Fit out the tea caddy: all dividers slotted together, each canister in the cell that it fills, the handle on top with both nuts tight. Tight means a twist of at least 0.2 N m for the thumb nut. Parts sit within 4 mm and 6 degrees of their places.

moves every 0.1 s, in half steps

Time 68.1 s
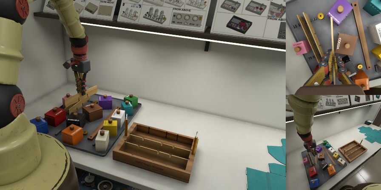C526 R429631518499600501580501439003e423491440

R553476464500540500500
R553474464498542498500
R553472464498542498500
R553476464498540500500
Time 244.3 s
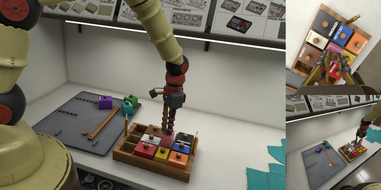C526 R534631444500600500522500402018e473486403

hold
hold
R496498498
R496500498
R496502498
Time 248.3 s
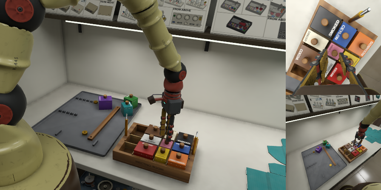C526 R532637446500600500522500402033e475489405

R442480562
R438494565
R436500569
R435500571
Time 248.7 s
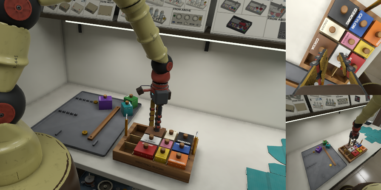C526 R520636459500600499522499402033e468488411

R435498573
R435500571
R438500569
R438500565
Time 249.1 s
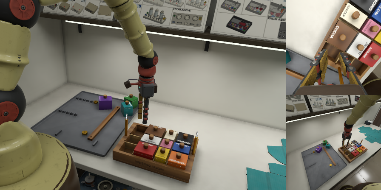C526 R507636474501600499522499402033e462489419

R438498565
R438498565
R438500567
R440500567
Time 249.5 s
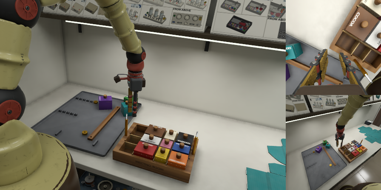C526 R495637488501600499522499402033e456491426

R440500567
R438500567
R436500569
R436498565
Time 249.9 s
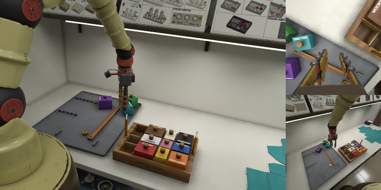C526 R482637502500600499522499402033e450494434

R450498551
R466496534
R484496514
R496494504
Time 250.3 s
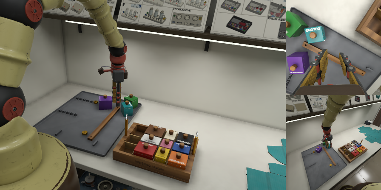C526 R475637511500600499522499402034e446496438

hold
hold
hold
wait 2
R500496496
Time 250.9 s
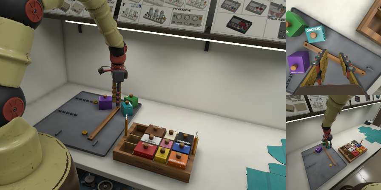C526 R475637511500600500522500402033e446496438

R501496494
hold
hold
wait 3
Re501510506
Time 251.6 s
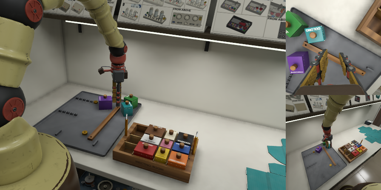C526 R475637510500600500522500402033e446496438

Re500512502
Re500516500
R500494498e498518498
R500492498e498520496
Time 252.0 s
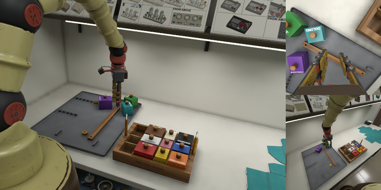C526 R475637510500600500522500402033e446497437

Re496522496
Re498524496
Re498524496
Re496524496
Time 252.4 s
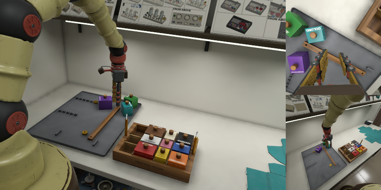C526 R475637510500600500522500402033e445500434

Re496524496
Re498524498
Re498522498
Re498522498
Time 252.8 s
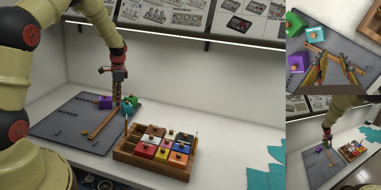C526 R475637510500600500522500402033e444503432

Re498524498
Re498524498
Re498524498
Re498522498
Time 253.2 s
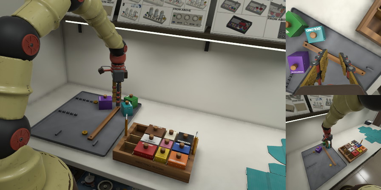C526 R475637510500600500522500402033e443507430

Re498522500
Re500522500
Re500522500
Re500522500
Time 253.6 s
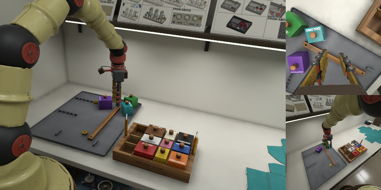C526 R475637510500600500522500402033e442510428

Re500520500
Re500520502
Re500520502
Re500520502
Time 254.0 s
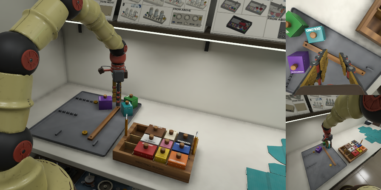C526 R475637510500600500522500402034e442512426

Re500520502
Re500520502
Re500520502
Re500520502
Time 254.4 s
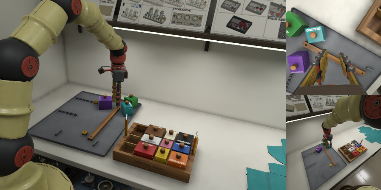C526 R475637510500600500522500402033e441515425

Re500520502
Re500520502
Re500520502
Re500520502
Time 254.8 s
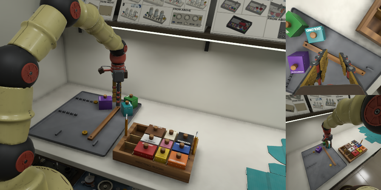C526 R475637510500600500522500402033e441518424

Re500520502
R500498498e500520504
Re500518504
Re500516504
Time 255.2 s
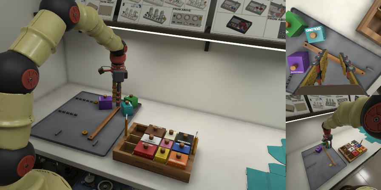C526 R475637510500600500522500402033e440520423

Re500516504
Re500516504
Re500516504
Re502516504
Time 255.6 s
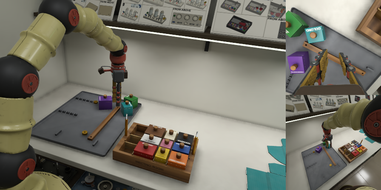C526 R475637510500600500522500402033e440522422

Re502516504
R498498496e502516504
Re502516504
Re502516504
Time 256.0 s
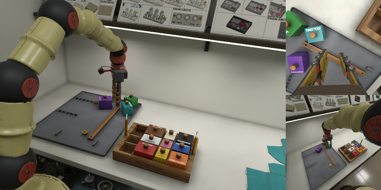C526 R475637510500600500522500402033e439524421

Re501514506
hold
hold
hold
R490500515
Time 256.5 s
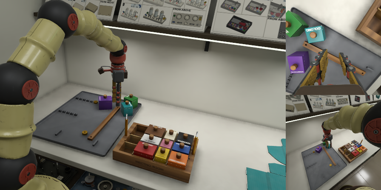C526 R475637510500600500522500402033e439525420

R478500536
R465502558
R458500570
R453500573
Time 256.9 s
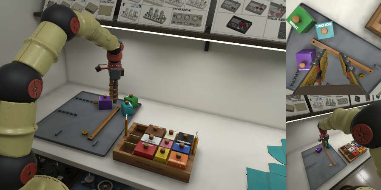C526 R469638521500600499522499402033e438530428

R451500573
R453500571
R453502571
R456512565
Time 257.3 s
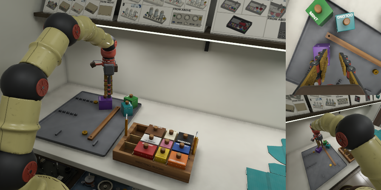C526 R459639536500600499522499402033e435537439

R461524556
R476532533
R491530511
R500518496
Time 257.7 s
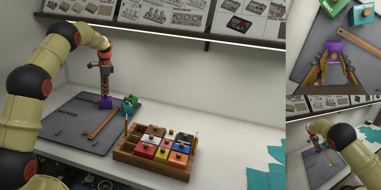C526 R454645544500600499522499402034e434543446

hold
R500496498
hold
hold
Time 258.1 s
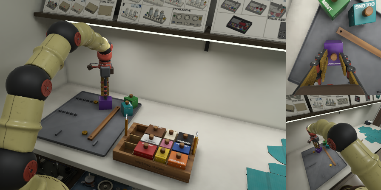C526 R454646544500600500522500402033e434544446

hold
R500496496500500500466
hold
R500496496
hold
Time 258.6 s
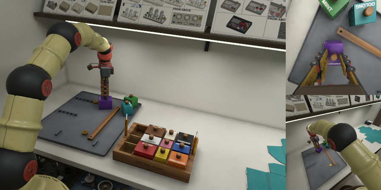C526 R454646544500600500522500402032e434544446

hold
hold
hold
hold
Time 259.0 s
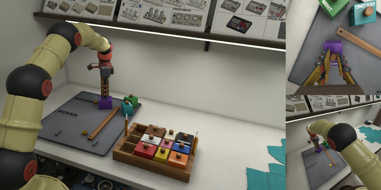C526 R454646544500600500522500402019e434544446

hold
hold
R501474490
R502456480502496500500
R504454450502488500500
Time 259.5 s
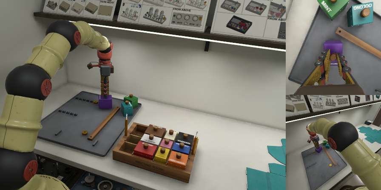C526 R454643543500600500522500403018e434541444

R505470418500480500500
R510482398498476500500
R516482399498474500500
R527474408498470500500
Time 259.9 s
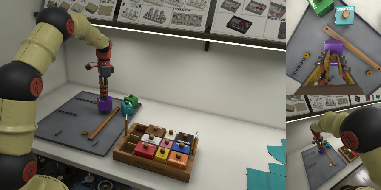C526 R456638526500600501537501407018e433530430

R538458420498468500500
R545444429498468500500
R546440433498468500500
R550438435498466500500
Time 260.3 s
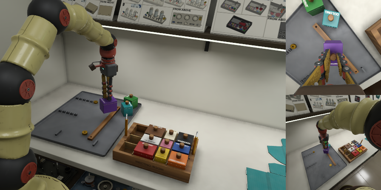C526 R464630511500600501557501418018e434522417

R556442436498466500500
R564458437498468500500
R572478438498468500500
R576492436498468500500
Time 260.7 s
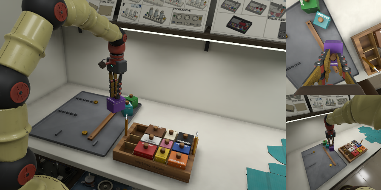C526 R476622499500600500574500433018e436517408

R576494434500468500500
R576494432500470498500
R578494433500470498500
R576496432498468498500
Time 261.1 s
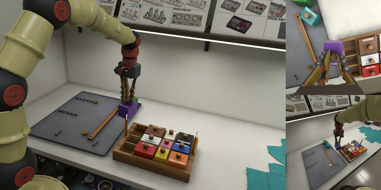C526 R492622486500600501587501450018e440516401

R574496434498468498500
R563516443498474498500
R549540457500480500500
R527550477498488500500
